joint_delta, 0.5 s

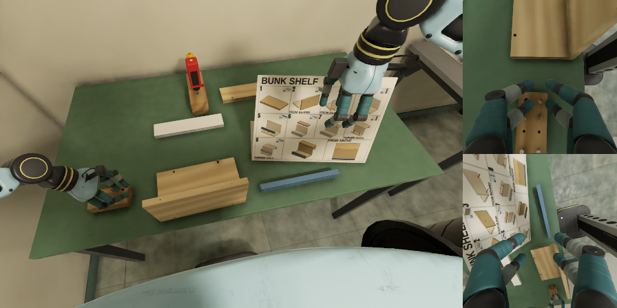R joints 91 79 -75 125 99 -103 -119, 373 -301 338, 0 0 -100, -97 24 0, 43, tips 19 -30 131, 19 29 132, -19 30 131, -19 -30 131. L joints 71 73 -104 102 108 -48 15, 404 267 85, 1 -47 -88, -100 -2 0, 16, tips 18 16 131, 19 -16 131, -19 -16 131, -19 16 131. Torso joints 769. Base. Head -12 59. Camera 119 -14 673, 50 -11 -86, -21 -98 0

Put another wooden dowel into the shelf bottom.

R500500500501500500500499t500500501i500500500m500499500r500500500 L489492497489498511494501t500500500i500500500m500500500r500500500 B500500500
